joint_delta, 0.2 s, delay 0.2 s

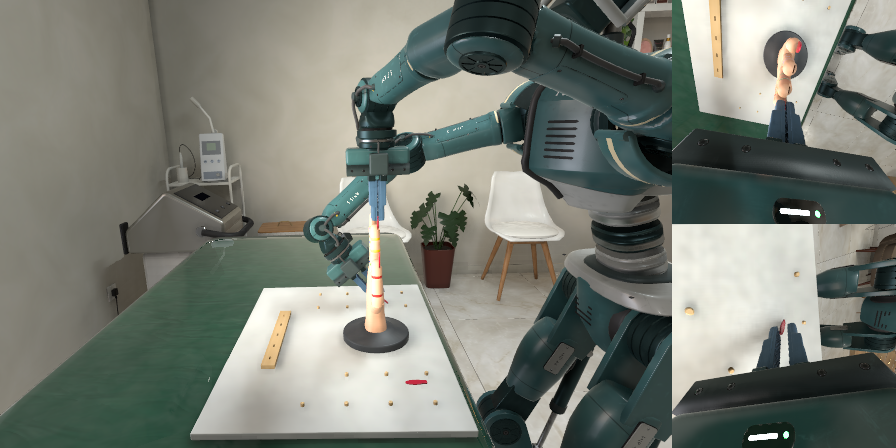R joints 78 13 -123 48 -53 92 -63, 435 -159 47, -65 0 -76, -76 -1 65, 12. L joints 112 20 -107 97 109 -78 -16, 439 39 283, 0 0 -100, -100 -3 0, 1. Torso joints 430. Base. Camera 478 810 452, 5 -97 -24, -100 -4 -4

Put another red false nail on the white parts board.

R615561515651491480577512 L526554500532527479475499 B500500500
